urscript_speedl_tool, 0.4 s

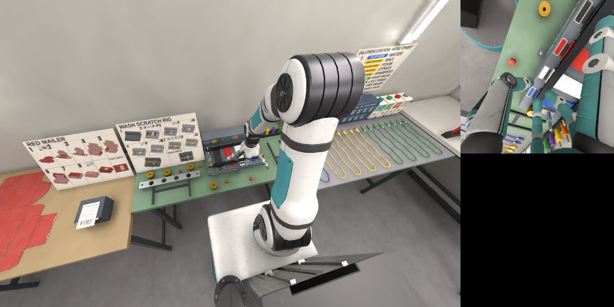R 97 719 474, -2 100 5, 20 -5 98, 30, tips 0 -23 147, 113 -37 129, 14 19 147, -13 19 146, -113 -37 129. Base. Head -14 54. Camera 837, 0 81 58, 100 0 0

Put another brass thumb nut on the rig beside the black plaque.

speedl(in_tool([0.060, -0.060, 0.000, -0.02, 0.04, -0.59]), a=5)
rq_move(206)
set_thumb([0.000, 0.000, 0.000])
set_index([0.000, 0.000, 0.000])
set_middle([0.000, 0.000, 0.000])
set_ring([0.000, 0.000, 0.000])
set_little([0.000, 0.000, 0.000])
set_base([0.000, 0.000, 0.000])
set_head([0.00, 0.00])
